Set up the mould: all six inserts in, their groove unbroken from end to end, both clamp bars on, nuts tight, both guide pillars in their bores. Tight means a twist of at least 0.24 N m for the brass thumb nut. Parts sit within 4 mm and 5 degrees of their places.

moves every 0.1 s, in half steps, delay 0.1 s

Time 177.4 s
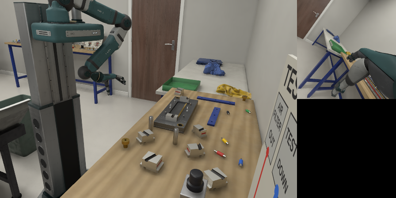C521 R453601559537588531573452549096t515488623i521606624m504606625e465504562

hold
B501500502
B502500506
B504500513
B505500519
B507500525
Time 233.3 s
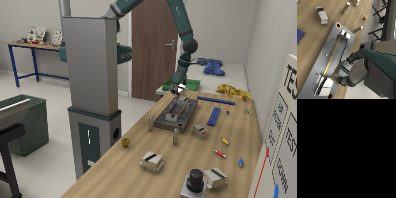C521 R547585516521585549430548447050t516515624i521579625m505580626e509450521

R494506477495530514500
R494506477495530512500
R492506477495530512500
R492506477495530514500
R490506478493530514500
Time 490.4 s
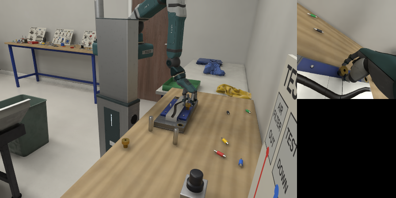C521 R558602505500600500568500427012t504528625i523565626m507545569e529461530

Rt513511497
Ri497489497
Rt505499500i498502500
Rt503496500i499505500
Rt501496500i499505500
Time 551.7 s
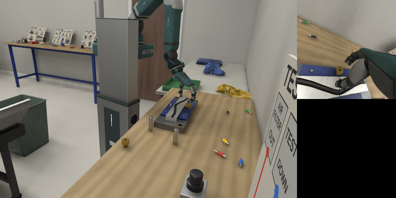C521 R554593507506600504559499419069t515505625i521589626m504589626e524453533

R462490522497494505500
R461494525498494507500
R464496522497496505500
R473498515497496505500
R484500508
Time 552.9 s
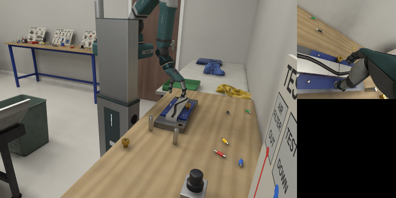C521 R542591514500600500564500423073t515502624i520592625m504586624e520450534

Rt500489498i496508498m502472460
hold
hold
Ri500503499m500499494
Rm500500495
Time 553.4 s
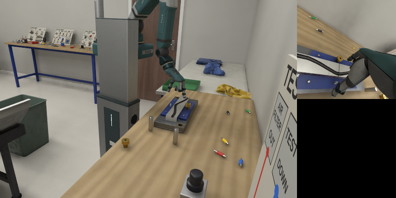C521 R542591514500600500564500423070t515488623i515602625m506544579e520450534

hold
hold
B498500500
B491500500
B482500500
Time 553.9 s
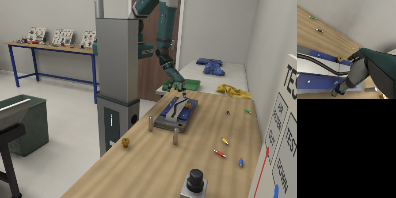C521 R542591514500600500564500423072t515488623i515605624m506544574e520450534

B473500503
B464500504
B456499504
B449499504
B443499502
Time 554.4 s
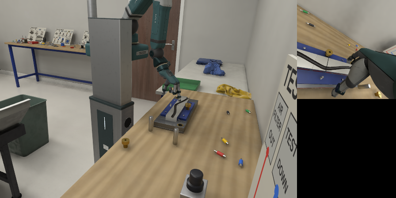C521 R532591500500600500563500423072t515487623i515605624m506544574e510450520

B438499500
B435499500
B433500499
B432500499
B432500500
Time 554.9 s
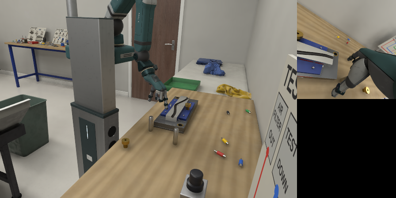C521 R512591473500600500564500423072t515487623i515605624m506544574e490450493

B434499500
R500500500 B437500500
B442500498
B448500499
B455500500
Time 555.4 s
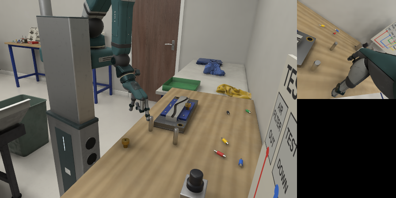C521 R492591444500600500564500423072t515487623i515605624m506544574e470450464

B462500500
B470500500
B480500500
B490500500
hold
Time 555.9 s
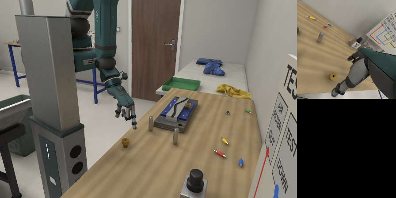C521 R481591428500600501564500423072t515487623i515605624m506544574e459450449

hold
hold
hold
hold
hold
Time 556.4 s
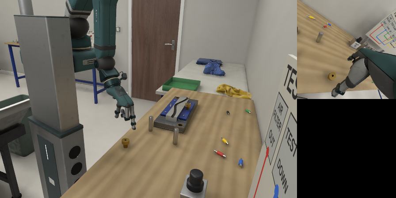C521 R480591428500600500564500423072t515487623i515605624m506544574e458450448

hold
hold
hold
R500506500t501517502i500490502
R501512502t501518502i500488502
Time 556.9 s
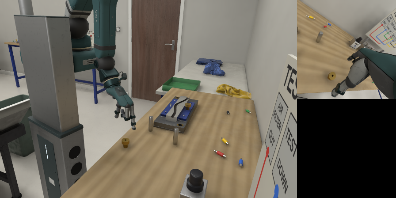C521 R480591428500600500564500423071t515488623i515605624m506544574e458450448

R502518501t500516501i500488500
R502524501500498500500t500512500
R502526501t500511500
R502526501t500507500i500492499
R502524501t500505500i500489500
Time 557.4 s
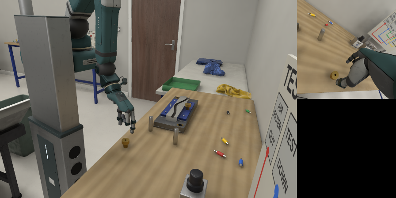C521 R481597429500600500564500423039t515512624i515589625m506544574e462455445

R502524501500498500500t500507499m500500499
R502526499t500501500i500496500m499500500
R500526500t500508499i500490499m500500499
R500520500t501519496i502478496m500500497
R500514500498498501500t500498500i500501500m500500501
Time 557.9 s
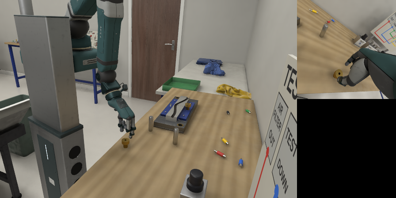C521 R481604429500600500565501424024t515520624i515574625m506544573e465462442

R500508500
R500504500500500500500m500500502
R500500500
hold
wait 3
R498506501
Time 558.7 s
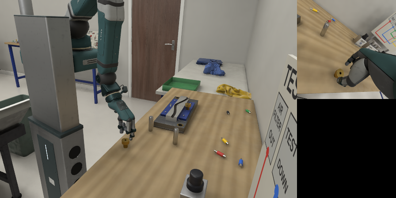C521 R481605429500600500565500424030t515516624i515578625m506544574e466464441

R498514501
R498524501
R498530499500502500500
R498526499
R498518501
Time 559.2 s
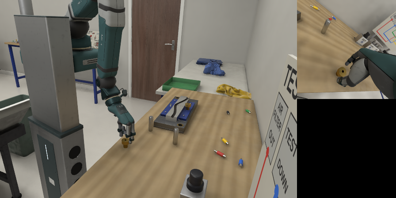C521 R481610429500600500565500424030t515516624i515578625m506544574e468470438

R500510500
R500504500
hold
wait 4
Rt500505500i500496500
hold
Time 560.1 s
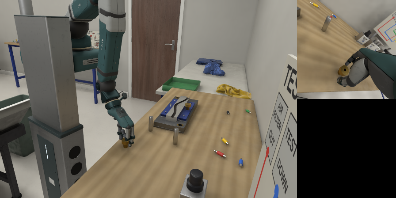C521 R481612429500600500565500424030t515516624i515578625m506544574e468473437

Rt500505500i500496500
Rt500504500i500496500
Rt500504500i500496500
Ri500496500
Rt500503500i500496500
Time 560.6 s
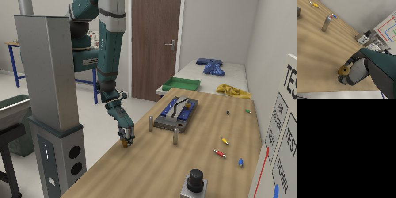C521 R481612429500600500565500424021t515522624i516572625m506544574e468473437

Rt500503500i500496500
Rt500504500i500496500
Rt500499500i499500500
Rt500505499i500495499m500500499
Rt500511497i501489497m500500497
Rt501515496i502485496
